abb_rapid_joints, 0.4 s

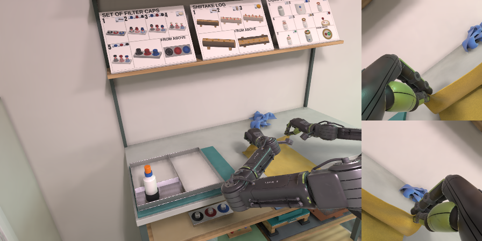R joints 57 35 -71 102 -5 -59 75, 629 -107 95, 61 5 -79, 79 7 61, 0, tips 15 42 125, 24 50 126, 6 50 127, -10 43 56, -22 42 51. L joints 54 37 -66 103 -3 -54 70, 625 107 95, 60 -10 -80, -79 12 -61, 0, tips 14 -43 125, 24 -49 125, 6 -48 125, -10 -43 56, -22 -42 51. Torso joints 406. Base. Camera -258 694 699, 88 -23 -41, -28 -95 -9
T_ROB_R: MoveAbsJ [57.3,35.2,-70.7,102.2,-5.0,-59.4,75.1], vmax, fine, tool0;
T_ROB_R: g_MoveTo 0.0;
T_ROB_R: Set_thumb [15.0,42.1,125.2];
T_ROB_R: Set_index [24.3,49.5,125.5];
T_ROB_R: Set_middle [6.2,49.6,126.8];
T_ROB_R: Set_ring [-10.1,43.1,55.9];
T_ROB_R: Set_little [-21.8,41.8,50.9];
T_ROB_L: MoveAbsJ [53.9,36.6,-66.1,103.0,-2.9,-53.8,69.7], vmax, fine, tool0;
T_ROB_L: g_MoveTo 0.0;
T_ROB_L: Set_thumb [14.3,-42.9,124.8];
T_ROB_L: Set_index [23.8,-49.5,125.4];
T_ROB_L: Set_middle [6.4,-47.5,124.7];
T_ROB_L: Set_ring [-9.8,-43.1,55.8];
T_ROB_L: Set_little [-21.9,-41.7,51.1];
Set_torso [405.9];
Set_base [0.0,0.0,0.0];

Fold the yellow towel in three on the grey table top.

T_ROB_R: MoveAbsJ [49.0,36.6,-70.9,105.4,-20.4,-58.6,82.5], vmax, fine, tool0;
T_ROB_R: Set_thumb [19.1,77.9,107.0];
T_ROB_R: Set_index [18.3,33.4,117.9];
T_ROB_R: Set_middle [3.3,30.4,114.9];
T_ROB_R: Set_ring [-10.0,42.6,55.8];
T_ROB_R: Set_little [-21.4,41.8,50.9];
T_ROB_L: MoveAbsJ [44.6,37.3,-64.8,105.6,-19.0,-51.6,77.2], vmax, fine, tool0;
T_ROB_L: Set_thumb [19.3,-79.1,105.4];
T_ROB_L: Set_index [17.9,-31.1,116.3];
T_ROB_L: Set_middle [4.1,-32.3,115.1];
T_ROB_L: Set_ring [-9.9,-43.3,55.6];
T_ROB_L: Set_little [-21.5,-41.7,51.1];
Set_base [-0.1,0.0,0.0];
